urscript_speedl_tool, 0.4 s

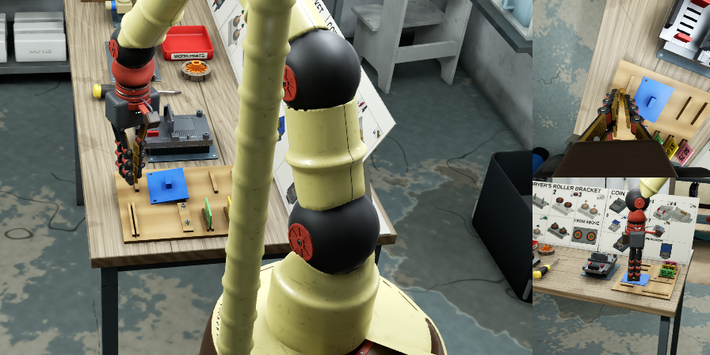R -163 1049 1401, 0 100 0, 82 0 57, 9. Base. Camera 1113, 6 60 80, 100 -10 0

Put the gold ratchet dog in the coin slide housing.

speedl(in_tool([0.017, 0.017, -0.033, 0.00, 0.00, -0.66]), a=5)
rq_move(255)
set_base([0.000, 0.000, 0.000])
